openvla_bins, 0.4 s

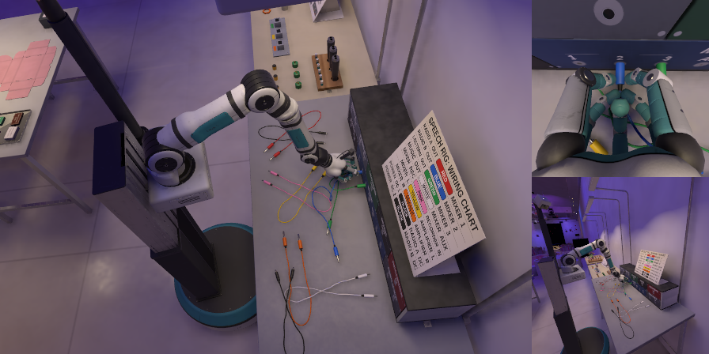R 357 -16 1545, 76 31 57, -48 86 18, 20, tips 0 -25 147, 24 -8 147, 4 8 142, 12 -17 93, -8 -1 141. Base. Camera 2225, -13 -53 -84

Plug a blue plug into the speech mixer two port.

128 128 128 128 128 128 44 128 128 128 128 128 128 131 132 130 128 128 128 123 126 131 128 128 128
